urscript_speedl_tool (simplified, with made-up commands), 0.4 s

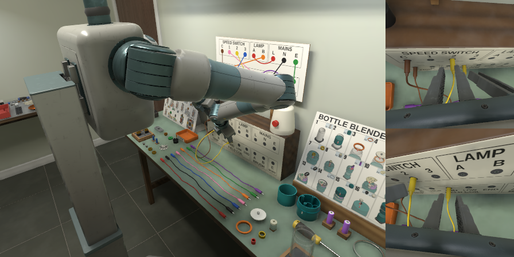R 140 648 1131, 24 80 55, 49 39 -78, 27. L 93 585 1207, 50 85 18, 62 -20 -76, 23. Camera 1592, -3 45 89, 100 7 0

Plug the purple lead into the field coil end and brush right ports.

right: speedl(in_tool([0.011, 0.086, -0.179, -0.45, 0.15, 0.51]), a=5)
right: rq_move(202)
left: speedl(in_tool([-0.041, -0.111, -0.046, 0.40, 0.07, -0.54]), a=5)
left: rq_move(210)
